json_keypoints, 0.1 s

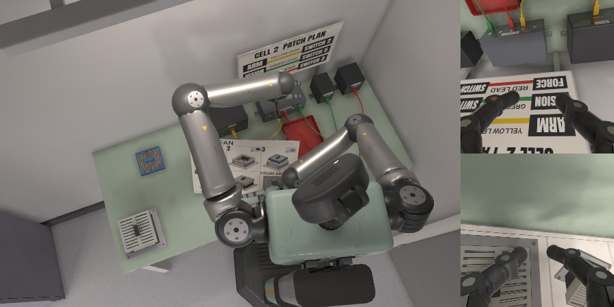R 265 100 55, 27 31 -91, -29 93 23, 21, tips 0 -20 145, 23 102 129, 0 18 146, -23 102 129. L 574 64 346, 40 -1 -92, -2 100 -2, 39, tips 0 30 145, 23 -102 129, 0 -28 147, -23 -103 129. Base. Camera -96 232 1620, 33 0 -94, -8 -100 -3
{"right": {"points": [232.1, 63.4, 164.8, 270.7, 81.6, 50.8, 259.1, 119.3, 60.1], "thumb": [0.0, -20.2, 144.8], "index": [23.0, 102.4, 129.4], "middle": [0.0, 18.1, 146.2], "ring": [-23.0, 102.5, 129.1]}, "left": {"points": [525.8, 65.3, 455.7, 573.2, 93.8, 345.2, 574.5, 34.5, 346.3], "thumb": [0.0, 29.5, 145.2], "index": [23.0, -102.4, 129.1], "middle": [0.0, -27.5, 146.8], "ring": [-23.0, -102.6, 129.0]}, "base": [0.0, 0.0, 0.000]}

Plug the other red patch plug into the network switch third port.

{"right": {"points": [244.4, 65.2, 164.5, 282.9, 83.3, 50.5, 271.3, 121.0, 59.8], "thumb": [0.0, -19.6, 145.2], "index": [23.0, 102.5, 129.6], "middle": [0.0, 18.2, 146.1], "ring": [-23.0, 102.6, 129.0]}, "left": {"points": [525.7, 65.4, 455.7, 573.1, 94.2, 345.3, 574.4, 34.7, 346.3], "thumb": [0.0, 29.7, 145.2], "index": [23.0, -102.5, 129.0], "middle": [0.0, -27.6, 146.7], "ring": [-23.0, -102.7, 128.6]}, "base": [0.1, 0.1, 0.000]}
